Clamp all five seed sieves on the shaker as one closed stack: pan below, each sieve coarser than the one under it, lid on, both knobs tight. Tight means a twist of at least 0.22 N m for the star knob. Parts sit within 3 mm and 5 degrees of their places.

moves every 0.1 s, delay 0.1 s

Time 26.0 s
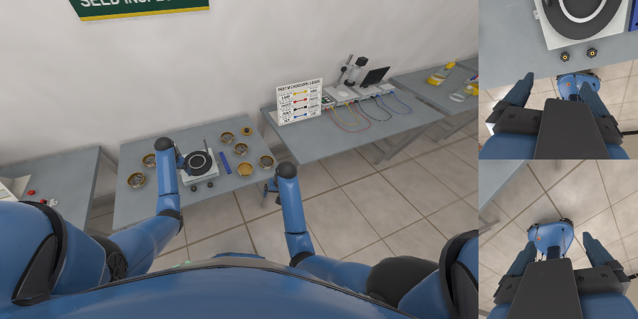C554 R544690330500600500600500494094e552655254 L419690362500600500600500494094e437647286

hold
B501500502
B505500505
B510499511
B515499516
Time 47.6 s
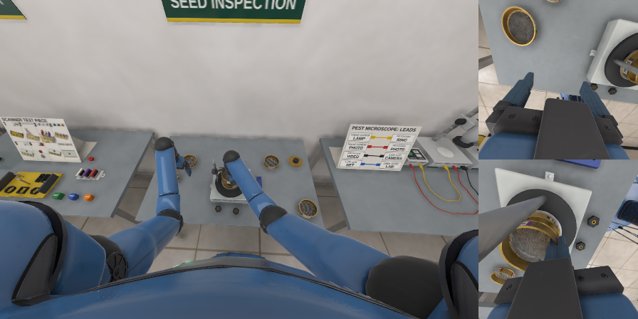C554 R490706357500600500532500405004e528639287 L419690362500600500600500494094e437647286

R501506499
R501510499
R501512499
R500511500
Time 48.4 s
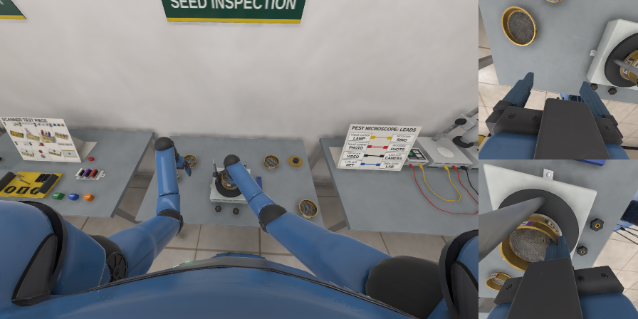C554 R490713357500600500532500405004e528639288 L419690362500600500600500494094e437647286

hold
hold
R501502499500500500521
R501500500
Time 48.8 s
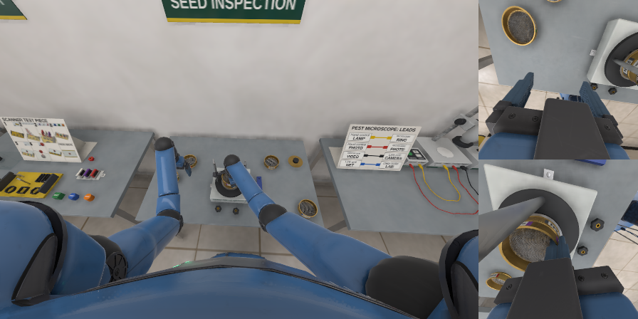C554 R490713357500600500532500405004e528639288 L419690363500600500600500494094e437647286

hold
hold
hold
hold
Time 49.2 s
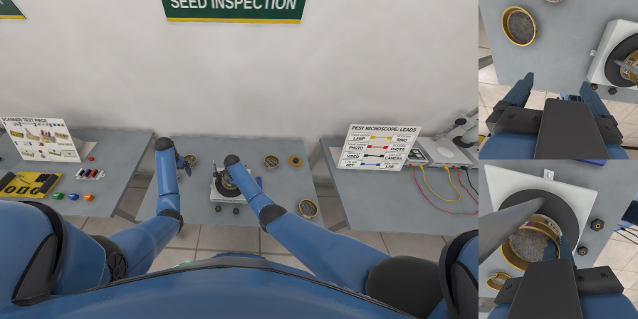C554 R491713357500600500532500405018e528639288 L419690362500600500600500494094e437647286

hold
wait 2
R500496499
R500491499
R500483498
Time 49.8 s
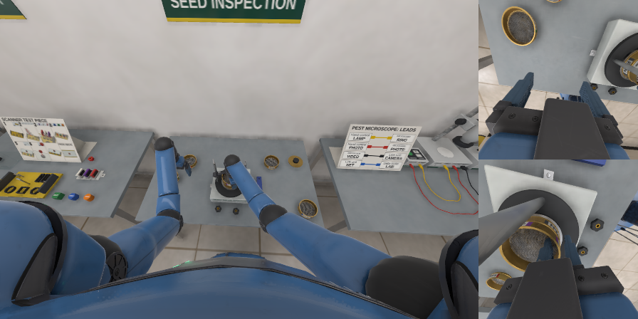C554 R491713357500600500532500405025e528639287 L419690362500600500600500494094e437647286

R500476495500500500505
R502475482
R505479468
R514487463499500500497
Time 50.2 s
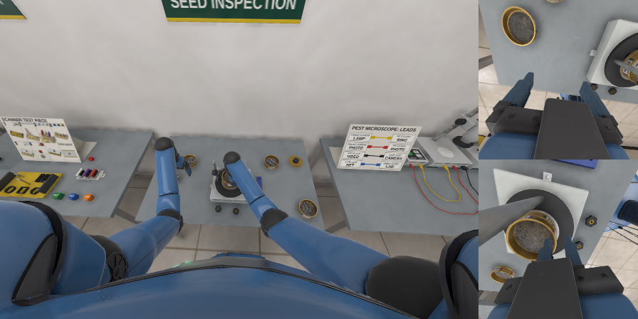C554 R491703353500600500532500405031e530642283 L419690362500600500600500494094e437647286

R524495466
R535502476
R543506485
R546507489
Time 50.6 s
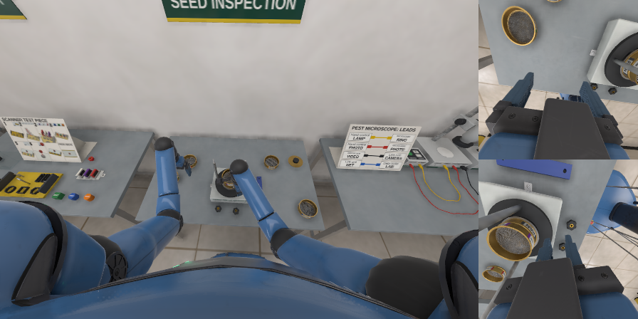C554 R503701339499600500532500405028e541651267 L419690363500600500600500494094e437647286

R546506490
R545506490500500499500
R544506490
R544506490500500499505
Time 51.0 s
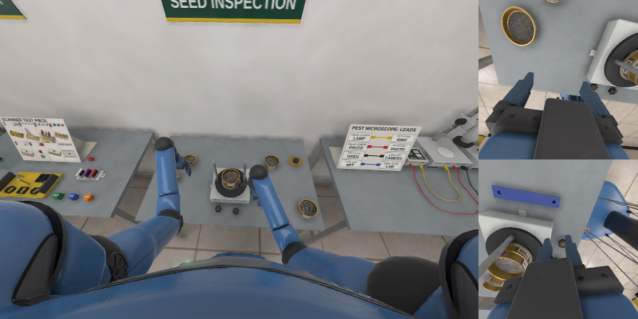C554 R521703335499600500532500405028e547654259 L419690362500600500600500494094e437647286

R544507491
R544507492
R544507491500500500497
R544507491
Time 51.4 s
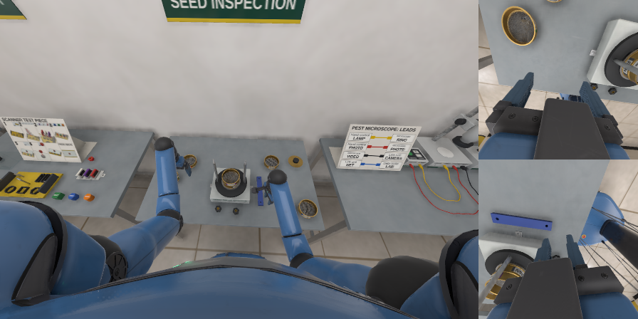C554 R543706330499600500532500405033e553655250 L419690362500600500600500494094e437647286

R544507492
R544506492
R544505491
R543505491
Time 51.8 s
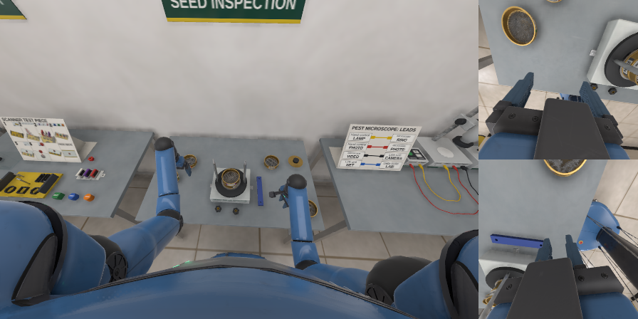C554 R560709327499600500532500405030e554656247 L419690362500600500600500494094e437647286

R543505491
R543506491
R544507491
R544507492
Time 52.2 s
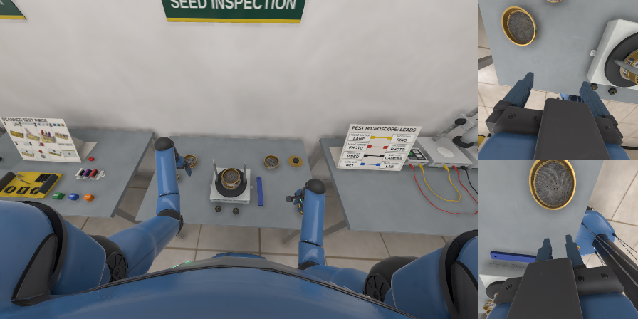C554 R579712323499600500532500405030e555656247 L419690362500600500600500494094e437647286

R543508492
R540512493
R536519494500500499503
R523528496
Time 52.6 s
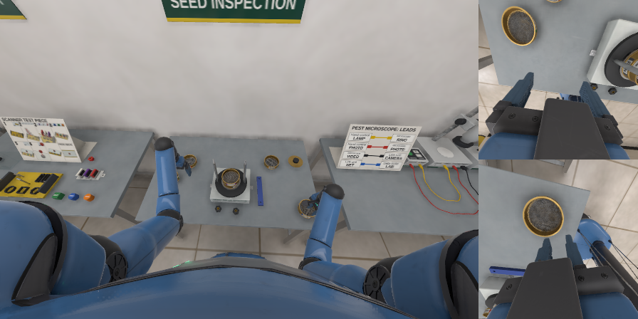C554 R600717318499600500532500405030e560655251 L419690362500600500600500494094e437647286

R510535499500500499497
R502534500
R500529501500501499493
R500523501
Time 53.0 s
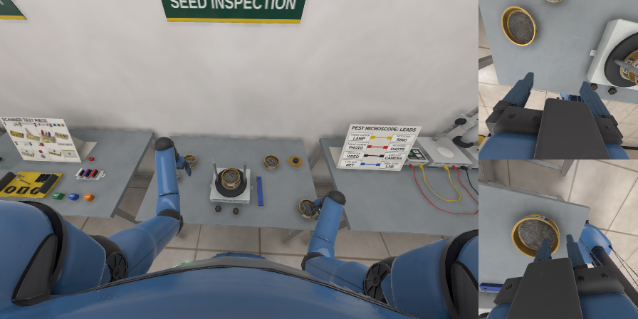C554 R604731318499600500532500405033e562655254 L419690362500600500600500494094e437647286

R501517500
R501512500
R500507500
R500503500
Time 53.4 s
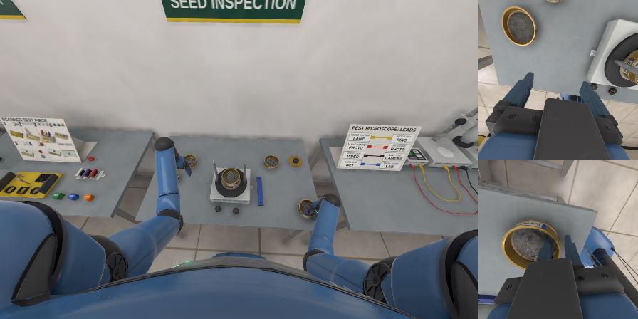C554 R605738318500600499532500405026e563654255 L419690362500600500600500494094e437647286

hold
hold
R500500500500500500474
hold
hold
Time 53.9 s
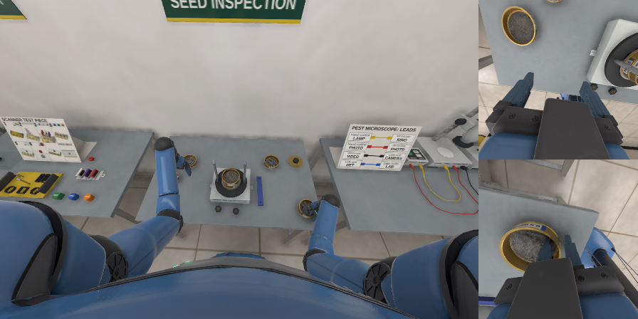C554 R605739318500600499532500405026e563654255 L419690362500600500600500494094e437647286

hold
hold
hold
hold
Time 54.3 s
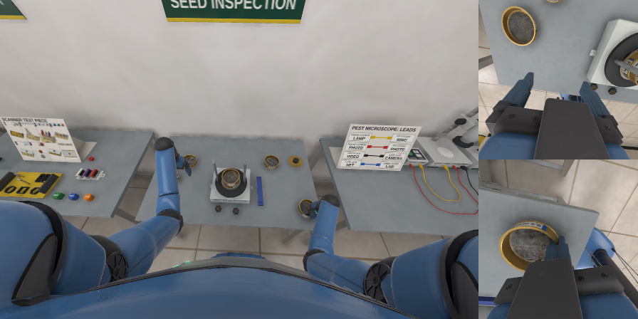C554 R605739318500600500532500405004e563654255 L419690362500600500600500494094e437647286

hold
R500495499
R500490499
R500482500
R498473500
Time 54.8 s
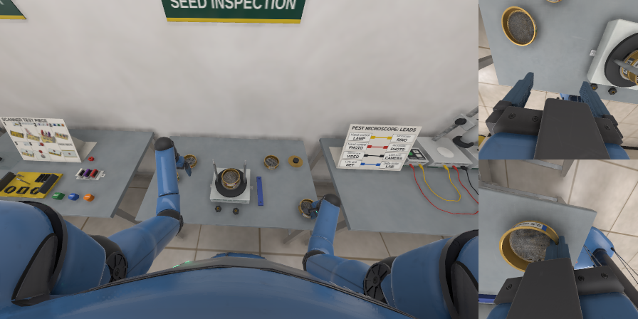C554 R605736318500600499532499405004e562654254 L419690362500600500600500494094e437647286

R492464500
R484461501
R473468502
R462478502
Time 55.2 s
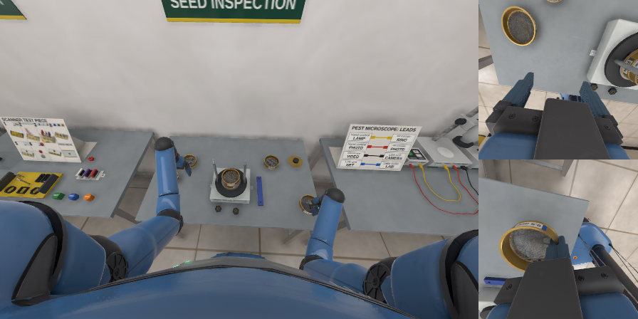C554 R600721318500600500532500405004e559655251 L419690362500600500600500494094e437647286

R456482503
R454484503
R453485504
R454486505
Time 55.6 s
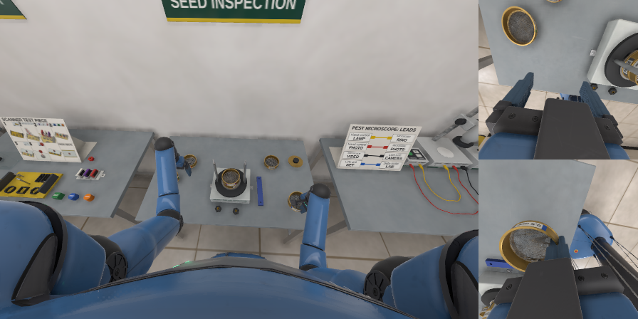C554 R578712320501600500532499405004e554656244 L419690362500600500600500494094e437647286

R455486504
R455485504
R456486504
R457487504
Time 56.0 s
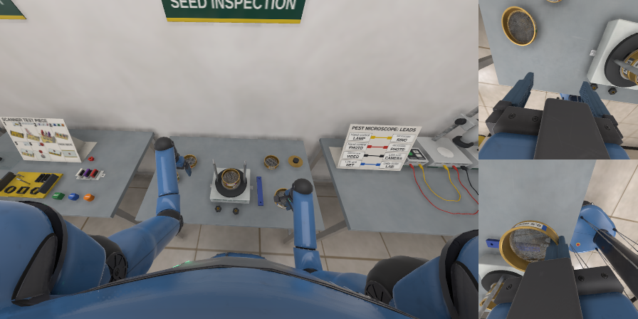C554 R561707321501600499532499405004e554656242 L419690362500600500600500494094e437647286

R456488505
R455489505
R454490505
R453491505
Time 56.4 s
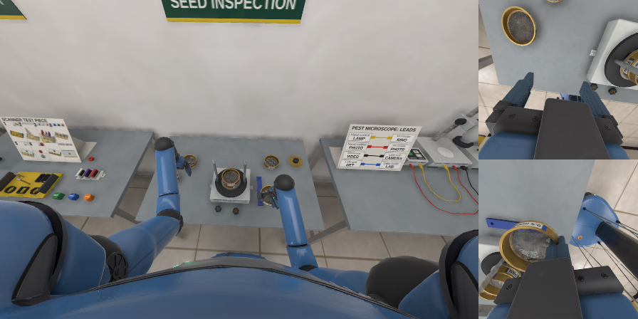C554 R539701323501600499532499405004e553656246 L419690362500600500600500494094e437647286

R452493506
R452494505
R453495506
R454495509
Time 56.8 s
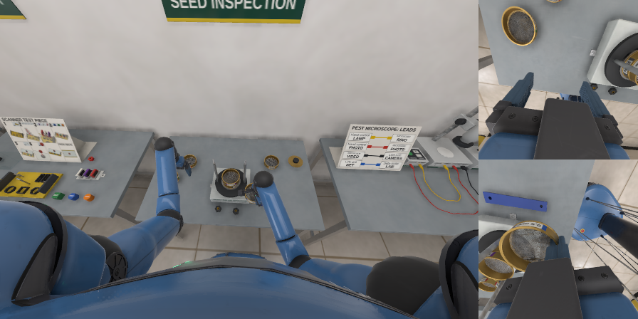C554 R520699325501600499532499405004e550655251 L419690362500600500600500494094e437647286

R455495514
R457496519
R461498526
R467500531
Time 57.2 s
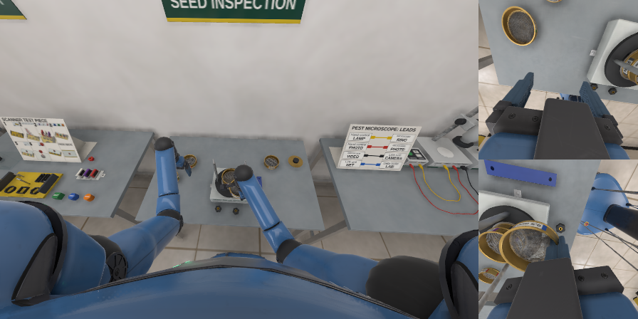C554 R501697332501600499532499405004e541652263 L419690362500600500600500494094e437647286

R475501537
R482502540
R491502536
R497501530
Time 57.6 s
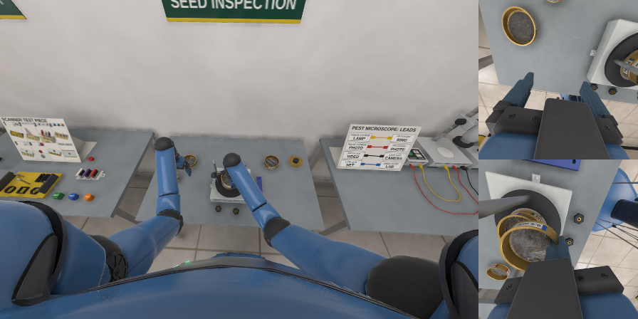C554 R491698348500600499532499405004e532645278 L419690362500600500600500494094e437647286

R500500521
R501500512
R501500505
hold
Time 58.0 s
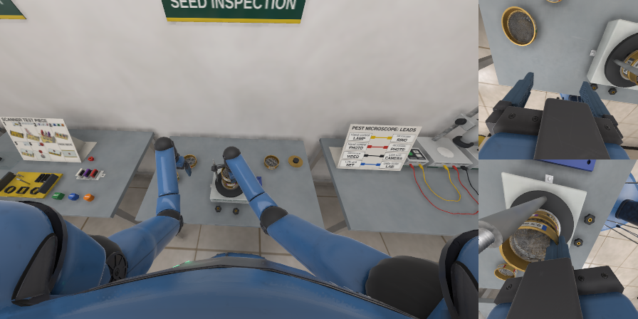C554 R491699356500600499532499405004e529640286 L419690362500600500600500494094e437647286

hold
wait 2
R499501500
R499503500
R500506500
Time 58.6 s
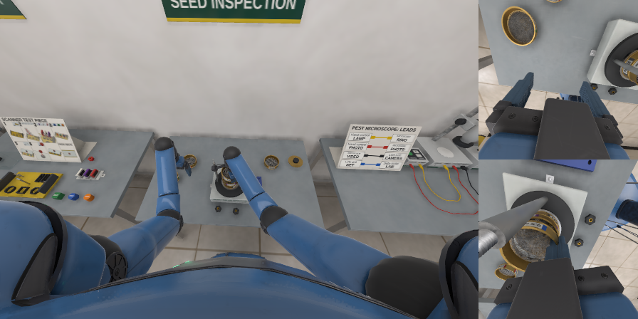C554 R491699357500600499532499405004e529640286 L419690362500600500600500494094e437647286

R500509500
R499510500
R499510500
R499508500
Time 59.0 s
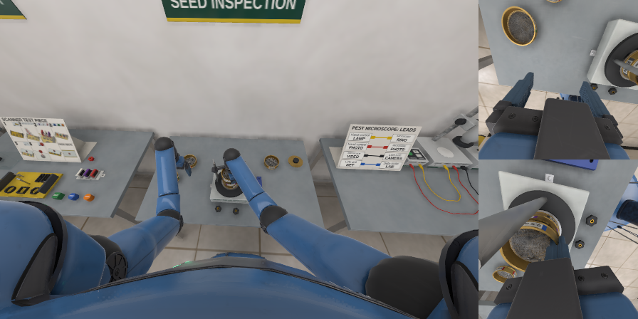C554 R491703357500600499532499405004e529639287 L419690362500600500600500494094e437647286

R500506500
R500504500
R500502500
hold
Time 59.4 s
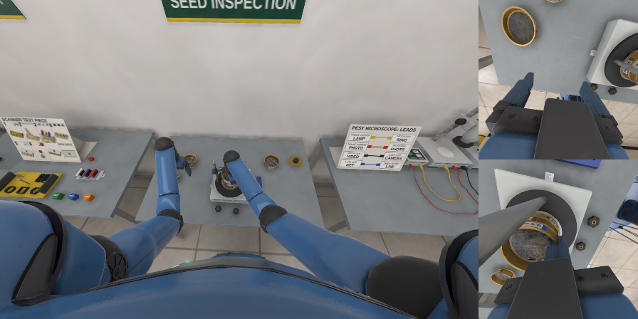C554 R491706357500600500532500405004e529639287 L419690362500600500600500494094e437647286

hold
R500500500500500500522
hold
R500499500
hold
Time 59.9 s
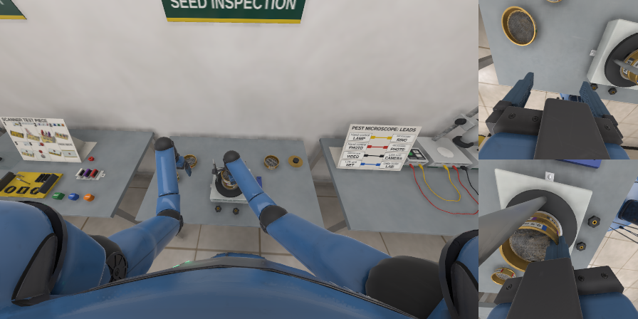C554 R490706357500600500532500405016e529639287 L419690362500600500600500494094e437647286

hold
hold
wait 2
R500496499 L499499500
R501490499 L497498501500499500496
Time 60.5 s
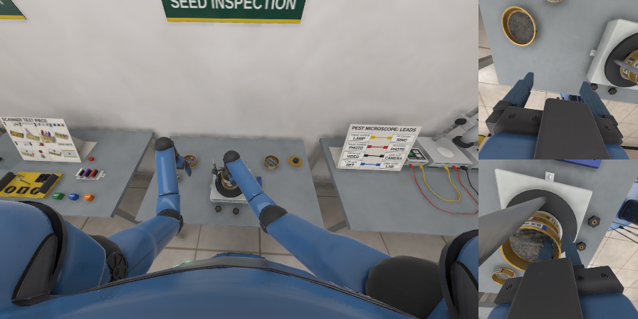C554 R490706357500600500532500405026e529639287 L419690362500600500600500494094e437647286

R501482498 L494496501500497500500
R502477495500500500504 L492494502500496500492
R503477482 L488492503500495500500
R505480469 L485490503500494500495
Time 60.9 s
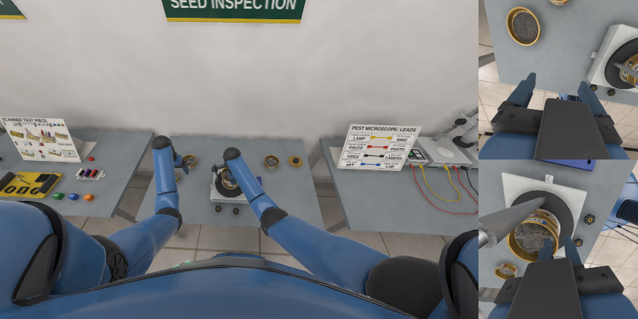C554 R491698355500600500531500405026e529641285 L416688363500600500600500498086e436646287

R516487466 L486489503500494500500
R528494470 L486490504500493500495
R537498481 L486490504500493500500
R542499492 L486490504500494500495
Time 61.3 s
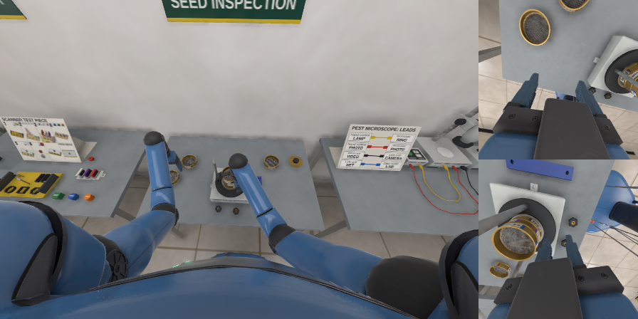C554 R502693341500600501532501405030e538649271 L409683366500600500600500510076e432644292

R545500496 L485491505500494500500
R545500496 L485491506500493500496
R545499497 L486491505500493501500
R544497500 L486490503500494501495
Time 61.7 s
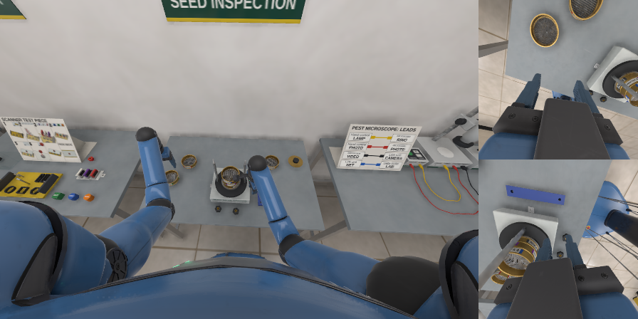C554 R522692339499600500532500405030e546652265 L402679367500600500598500520067e429641295

R541492509500501499500 L485491503500494500500
R537487520500502499500 L484490504500494500495
R531485528500503499500 L485491505500493500500
R525484532500503500500 L485491505500493500495
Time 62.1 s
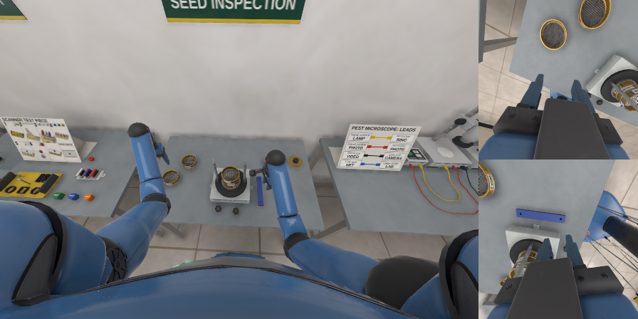C554 R537688346500600500530500404030e549652268 L396675369500600500596500528057e426639298

R522482534500503500500 L485491505500494500500
R522480534500504499500 L485491505500494500496
R522480535500504499500 L486490504500493500500
R522481536500503500500 L485489503500494500495
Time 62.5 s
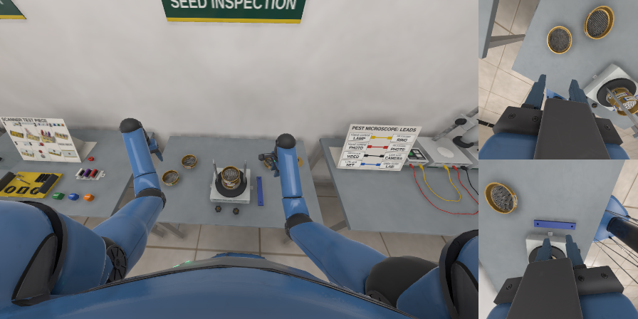C554 R547680360500600500524500403030e551646282 L390671371500600500593500538048e422635301

R520481537500503500500 L485490503500494500500
R517480537501503500500 L485491504500493500495
R513481539501503500500 L485491505500493500500
R508482540500503500500 L485490505500494500496
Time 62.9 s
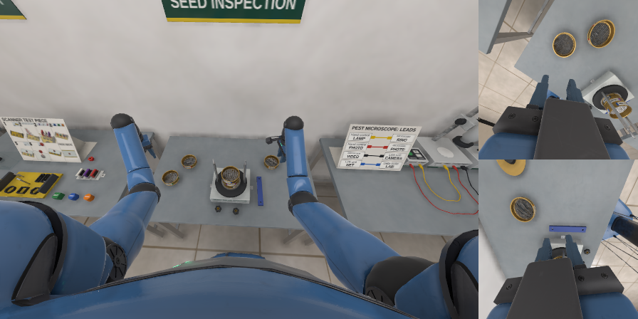C554 R556672377500600500520500402030e554636298 L383667373500600500588500547038e418631304

R506482540 L485490504500494500500
R505484540501502499500 L486491504500494501497
R505486534501502499500 L488492503500494501500
R504488526501502500500 L491493502500496500500
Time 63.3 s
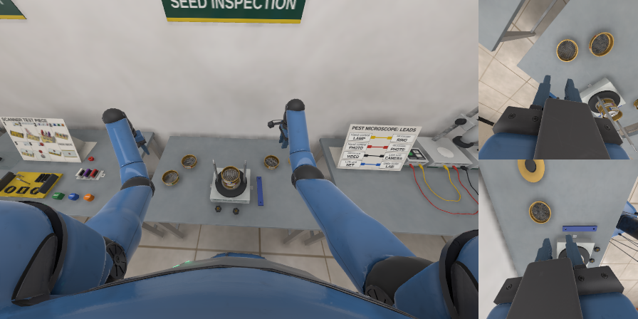C554 R559664396500600499516499401030e556614317 L376663375500600499583500556031e413625307

R503492517 L494495502500497500500
R501495509 L497497501
R500497504
L500499500501500500503
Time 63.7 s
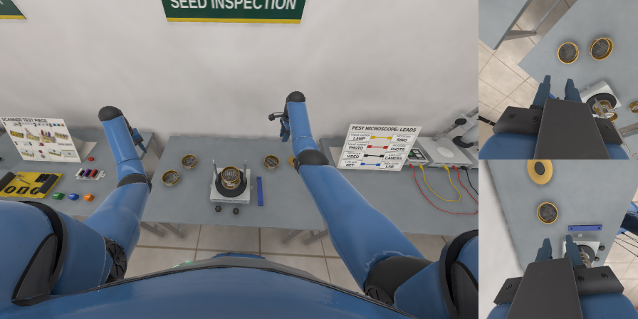C554 R559662401500600499515499401030e557607322 L374662376500600499581500558031e412623309

hold
L500499500500500500500
hold
L500500500500500500496
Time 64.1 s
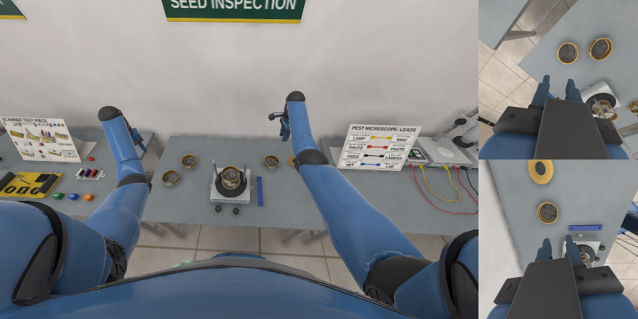C554 R559662402500600500515500401030e557607322 L374661376500600500581500558034e412624309

hold
hold
hold
hold
R500502500 L501502499
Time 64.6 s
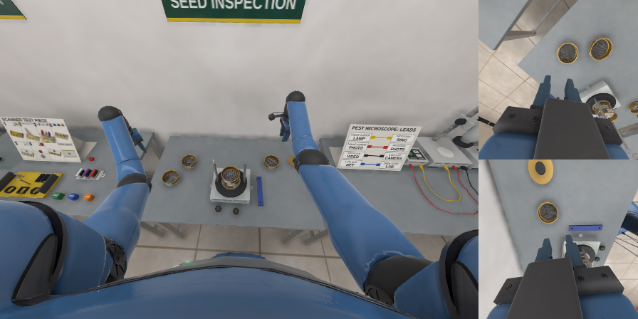C554 R559662402500600500515500401030e556607322 L374662376500600500581500558030e412624309

R500506500e500506500 L501506499e500507500
R500510500e500512500 L500510500e500512501
R500515500e500517500 L500514500e500515501
R500518500e500518500 L500518500e500518500
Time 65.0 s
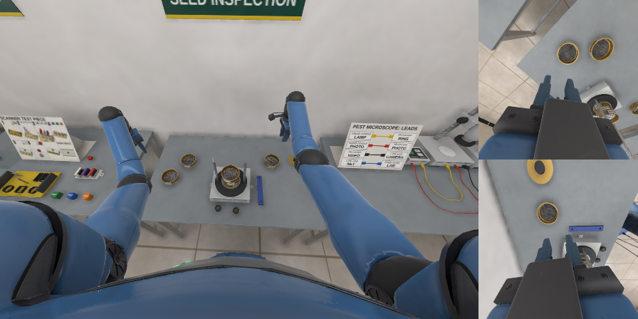C554 R559662402500600500515500401030e556606322 L374662376500600500581500558030e412623309

R500522499e500520500 L500522500e500520500
R500524500e500520500 L500524500e500521500
R500523500e500520500 L500523500e500521500
R500520500e500520500 L500520499e500520500
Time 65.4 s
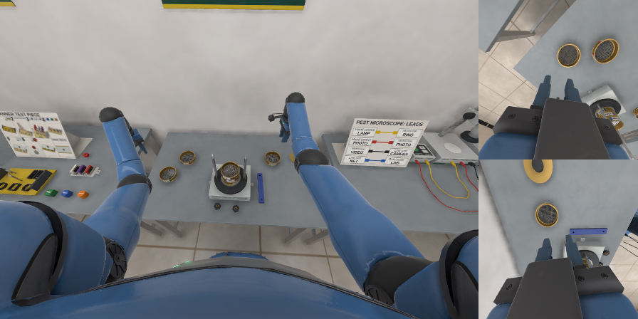C554 R559663402500600500515500401030e556607322 L374663376500600500581500558030e412624308

R500519499e500520500 L500519499e500520500
R500519499e500520500 L500520499e500520500
R500518500e500520500 L500519500e500519500
R500519500e500519500 L500519500e500519500
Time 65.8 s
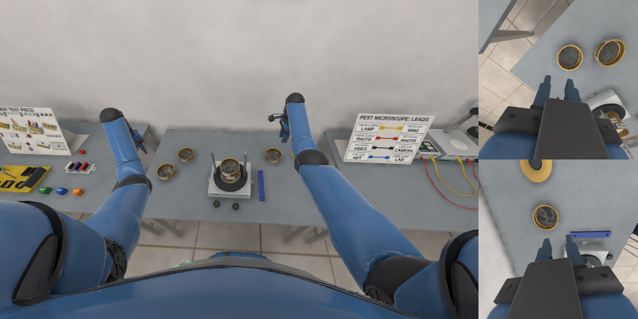C554 R559664401500600500515500401030e556606322 L374663376500600500581500558030e412623308

R501519500e500519500 L500518500e500519500
R501518500e500520500 L500518499e500519500
R500519500e500520500 L500519500e500520500
R500519499e500520500 L500520500e500520500
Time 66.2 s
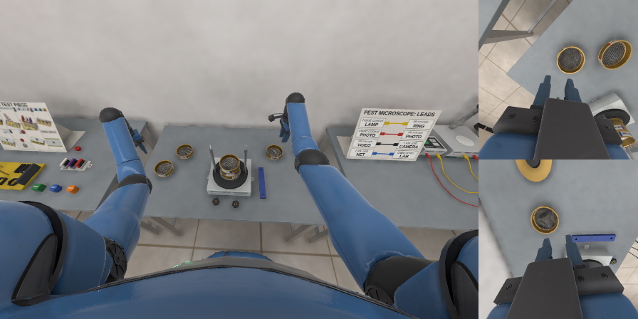C554 R560663402500600500515500401030e557606322 L374663376500600500581500558030e412623308

R500519499e500520500 L500518500e500519500
R500520500e500519500 L500519499e500519500
R500520500e500519500 L500519499e500520500
R500517500e500520500 L500518500e500520500
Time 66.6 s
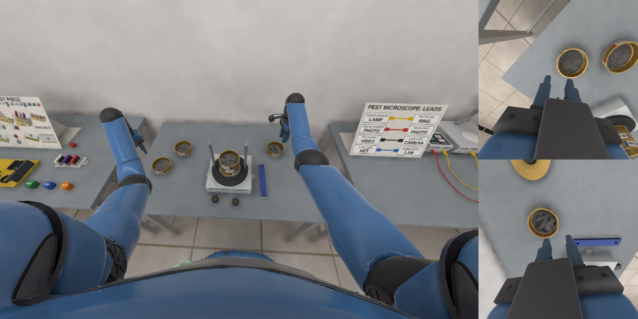C554 R560664402500600500515500401030e557607322 L374663376500600500581500558030e412624308

R500518500e500520500 L500519500e500520501
R500520500e500520500 L501520500e500520500
R500520499e500520500 L501520500e500520500
R500518499e500520500 L500518500e500519500
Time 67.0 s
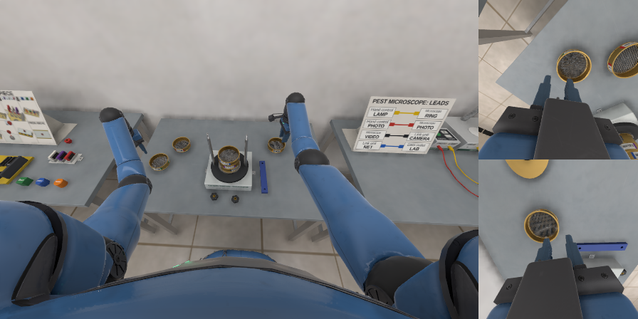C554 R560664401500600500515500401030e557607322 L374663376500600500581500558030e412624308

R500519500e500519500 L500519499e500519500
R500519500e500519500 L500519499e500519500
R500518500e500519500 L500518500e500519500
R500518500e500520500 L500518500e500519501
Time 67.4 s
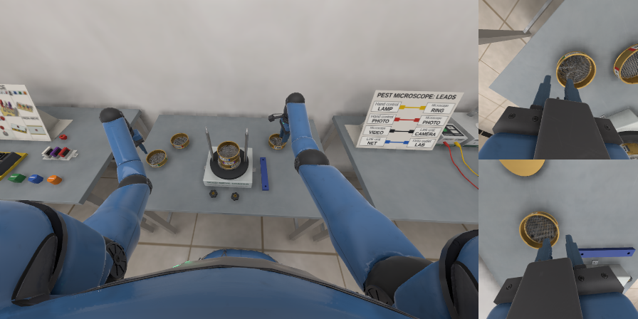C554 R560664402500600500515500401030e557606322 L374663376500600500581500558030e412623308

R500518500e500520500 L500519500e500520500
R500517499e500520500 L500517500e500519501
R500512499e500518500 L500512500e499517501
R500508500 L500507499
